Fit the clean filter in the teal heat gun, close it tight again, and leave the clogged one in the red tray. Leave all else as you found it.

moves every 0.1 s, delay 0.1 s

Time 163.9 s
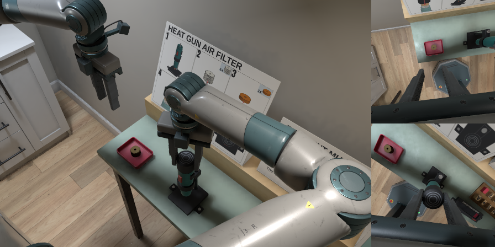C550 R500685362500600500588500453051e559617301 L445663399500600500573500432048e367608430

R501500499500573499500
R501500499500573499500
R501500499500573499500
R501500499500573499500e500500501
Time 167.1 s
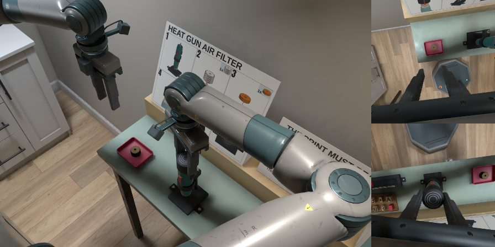C550 R500686362500600500451500587051e559619301 L446663399500600500573500432048e367608430

hold
hold
hold
R499499499500503500515
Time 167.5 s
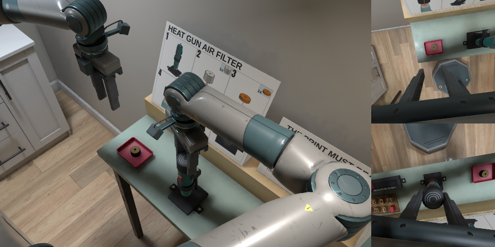C550 R500686362500600500452500588051e559619301 L446663399500600500573500432048e367608430

hold
hold
hold
R500497499
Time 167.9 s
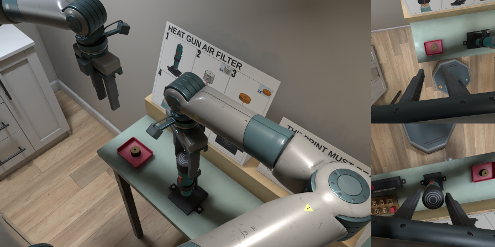C550 R500686362500600500454500589066e559619301 L446663399500600500573500432048e368608430

R500486499e500488501
R501471499e500481500
R504456498e502473496
R509448494
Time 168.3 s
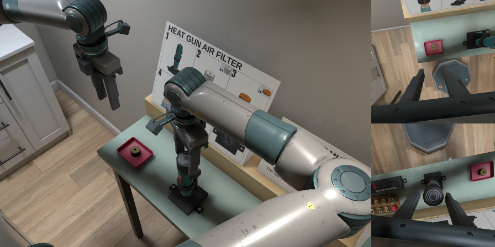C550 R500679362500600500454500589066e559614301 L446663399500600500573500432048e368608430

R521454484
R533465474
R535478472
R531486475
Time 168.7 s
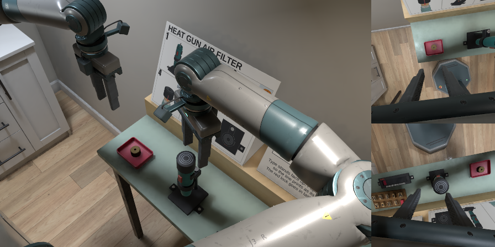C550 R509666356500600500454500589066e563607291 L445663399500600500573500432048e367608430

R519492483
hold
R502498497
hold
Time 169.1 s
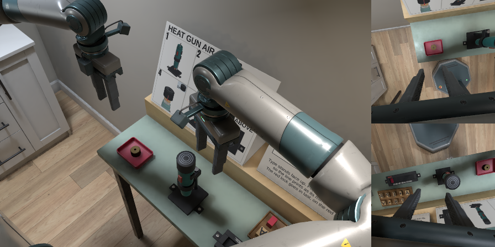C550 R514664352500600500454500589066e564607285 L446663399500600500573500432048e367608430

hold
hold
hold
hold
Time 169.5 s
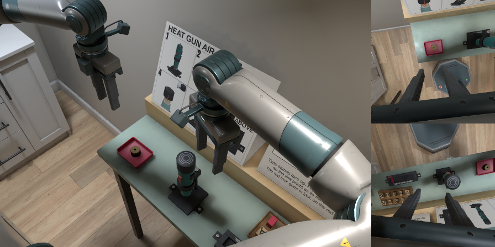C550 R514664352500600500454500589066e564607285 L446663399500600500573500432048e367608430

hold
hold
hold
hold
